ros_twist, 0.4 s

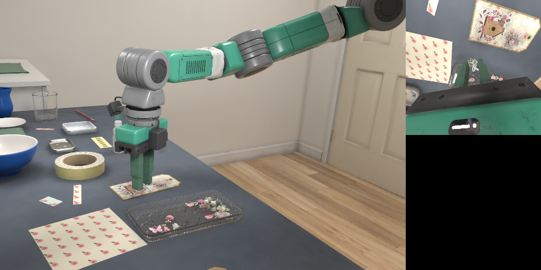R 642 -3 56, 0 0 -100, -85 -53 0, 21. Base. Camera 922 644 378, -52 -80 -30, -85 53 6

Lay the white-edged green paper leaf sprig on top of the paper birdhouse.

twist: {linear: {x: -0.026, y: -0.165, z: -0.043}, angular: {x: 0.00, y: 0.00, z: 0.00}}
gripper: {position: 0.020}
cmd_vel: {linear: {x: 0.000, y: 0.000}, angular: {z: 0.000}}
